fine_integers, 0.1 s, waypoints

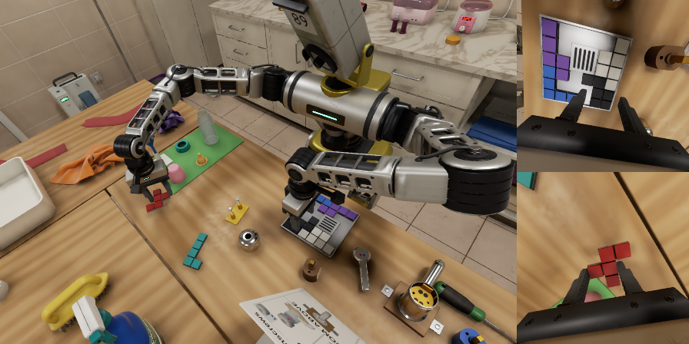R 515 -344 61, 1 0 -100, 86 -51 1, 50. L 330 73 68, 1 0 -100, 100 -1 1, 57. Base. Camera 665 299 714, -45 -50 -74, -63 76 -13
51529,-34410,6078,27258,15513,117,5004,32996,7255,6752,22316,22037,63,5740,0,0,0

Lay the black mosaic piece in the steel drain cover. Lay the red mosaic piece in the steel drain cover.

45391,-23906,9078,29046,11987,36,4201,31851,18011,11752,22339,22064,56,5646,36,-3,-3
